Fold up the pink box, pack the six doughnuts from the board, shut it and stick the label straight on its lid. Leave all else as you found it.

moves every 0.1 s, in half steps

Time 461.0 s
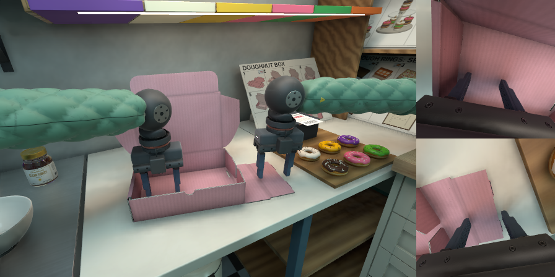C524 R538580381494600500599506514065e667540394 L464580360497600499598503518060e388509270

L499508497
L499514497
L499516497
L499520497
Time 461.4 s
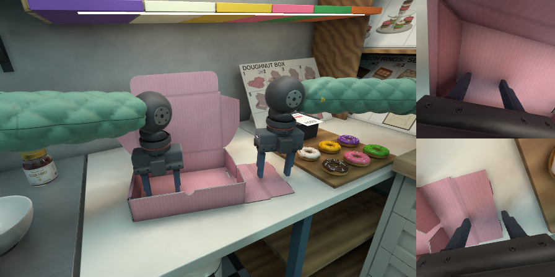C524 R538580381494600500599506514065e667540394 L464581360497600500598503518060e388510270

L499522497
hold
L499524497
hold
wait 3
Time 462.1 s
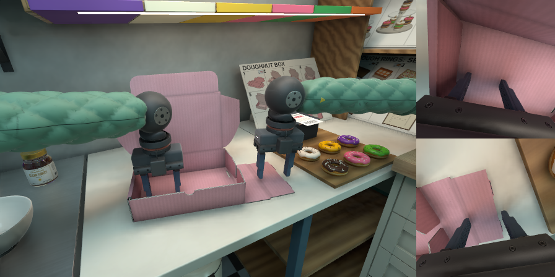C524 R538580381494600500599506514065e667540394 L464581360497600499598503518060e388510271

R496498498500502500500
R493502496500504500500
R493504496502504501500
R495504497
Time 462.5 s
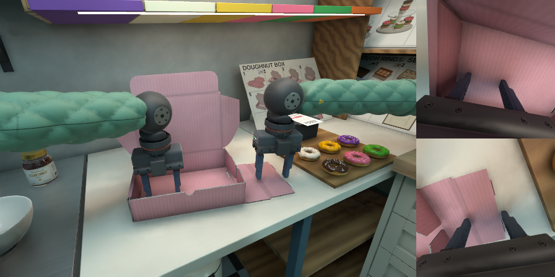C524 R538581381494600501599506512065e666541394 L464581360497600499598503518060e388510271

R496502498
L499522497
R499500497
R499500497
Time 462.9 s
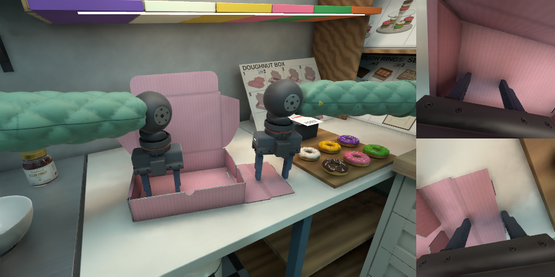C524 R537582381494600501599506511065e666541394 L464581360497600499598503518060e388510271

R499502497
hold
R499502497
hold
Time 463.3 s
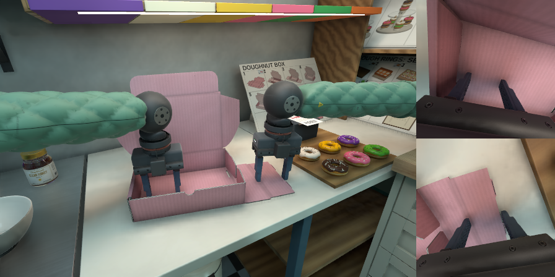C524 R537583381494600501599506511065e666541394 L464581360497600499598503518060e388510271

R499500497
R499498497
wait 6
R496498498
R493498496
R493498496
